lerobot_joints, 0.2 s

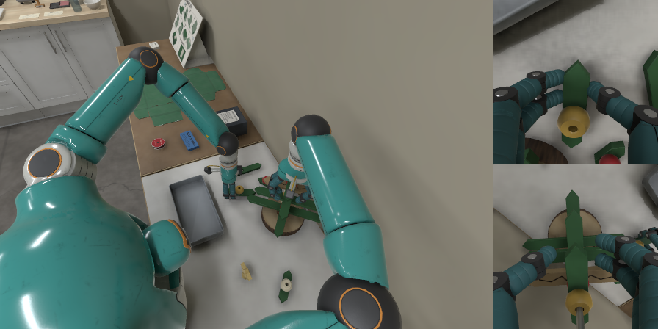R joints 109 38 -79 81 108 -91 -64, 474 -24 1081, -2 2 -100, -64 77 3, 39, tips 0 -29 145, 12 27 147, -12 28 147. L joints 109 58 -122 109 -77 45 117, 414 194 869, -1 -7 -100, 56 82 -6, 20, tips 0 19 145, 12 -18 146, -12 -18 146. Torso joints 487. Base. Camera 181 -255 1646, 35 52 -78, 85 -53 2
{"right_j1.pos": 109.0, "right_j2.pos": 38.3, "right_j3.pos": -79.0, "right_j4.pos": 81.0, "right_j5.pos": 108.2, "right_j6.pos": -90.6, "right_j7.pos": -64.1, "right_grip.pos": 31, "right_thumb_x.pos": 0.0, "right_thumb_y.pos": -28.8, "right_thumb_z.pos": 145.2, "right_index_x.pos": 11.5, "right_index_y.pos": 27.4, "right_index_z.pos": 146.5, "right_middle_x.pos": -11.5, "right_middle_y.pos": 27.5, "right_middle_z.pos": 146.8, "left_j1.pos": 108.7, "left_j2.pos": 57.9, "left_j3.pos": -122.5, "left_j4.pos": 109.5, "left_j5.pos": -77.4, "left_j6.pos": 45.2, "left_j7.pos": 116.6, "left_grip.pos": 16, "left_thumb_x.pos": 0.0, "left_thumb_y.pos": 19.0, "left_thumb_z.pos": 145.0, "left_index_x.pos": 11.5, "left_index_y.pos": -18.0, "left_index_z.pos": 146.3, "left_middle_x.pos": -11.5, "left_middle_y.pos": -18.5, "left_middle_z.pos": 146.2, "t1.pos": 487.3, "forward.pos": 0.0, "left.pos": 0.0, "turn_left.pos": 0.0}

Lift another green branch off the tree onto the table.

{"right_j1.pos": 108.8, "right_j2.pos": 35.4, "right_j3.pos": -79.2, "right_j4.pos": 76.6, "right_j5.pos": 107.5, "right_j6.pos": -90.6, "right_j7.pos": -65.8, "right_grip.pos": 27, "right_thumb_x.pos": 0.0, "right_thumb_y.pos": -24.8, "right_thumb_z.pos": 145.2, "right_index_x.pos": 11.5, "right_index_y.pos": 23.4, "right_index_z.pos": 146.5, "right_middle_x.pos": -11.5, "right_middle_y.pos": 22.5, "right_middle_z.pos": 146.8, "left_j1.pos": 107.8, "left_j2.pos": 56.9, "left_j3.pos": -123.0, "left_j4.pos": 109.1, "left_j5.pos": -78.6, "left_j6.pos": 44.5, "left_j7.pos": 118.2, "left_grip.pos": 4, "left_thumb_x.pos": 0.0, "left_thumb_y.pos": 4.0, "left_thumb_z.pos": 139.0, "left_index_x.pos": 11.5, "left_index_y.pos": -5.0, "left_index_z.pos": 142.3, "left_middle_x.pos": -11.5, "left_middle_y.pos": -6.5, "left_middle_z.pos": 142.2, "t1.pos": 487.2, "forward.pos": 0.1, "left.pos": 0.0, "turn_left.pos": 0.0}
